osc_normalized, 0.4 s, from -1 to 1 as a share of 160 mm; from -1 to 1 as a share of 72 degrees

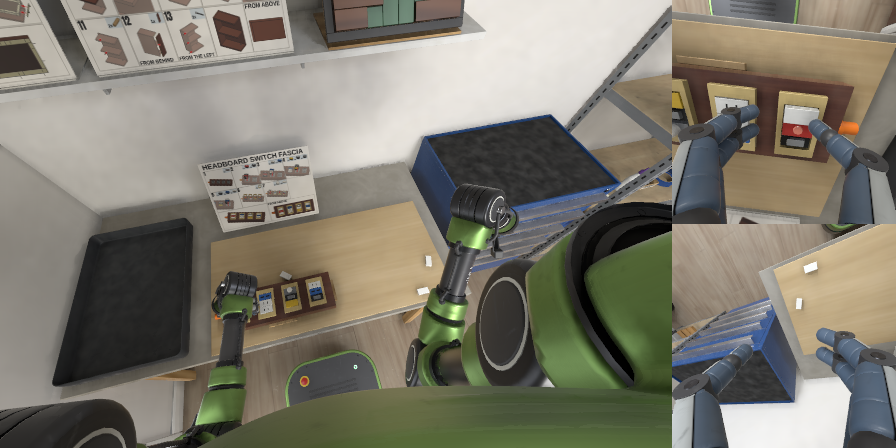R 339 -463 379, 16 -19 -97, 25 96 -15, 70, tips 0 -44 145, 12 43 147, -12 43 146. L 376 235 89, 1 -6 -100, -1 100 -6, 54, tips 0 36 145, 12 -35 147, -12 -35 147. Base. Head -14 59. Camera 98 -17 1010, 50 -12 -86, -24 -97 0

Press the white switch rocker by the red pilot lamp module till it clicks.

[0.000, 0.000, 0.000, 0.000, 0.000, 0.000, -0.11, 0.000, 0.000, 0.000, 0.000, 0.000, 0.000, 0.000, 0.000, 0.000, 0.001, -0.067, -0.048, -0.017, 0.005, -0.006, 0.13, 0.000, 0.000, 0.000, 0.000, 0.000, 0.000, 0.000, 0.000, 0.000, 0.000, 0.000, 0.000, 0.000, 0.000]
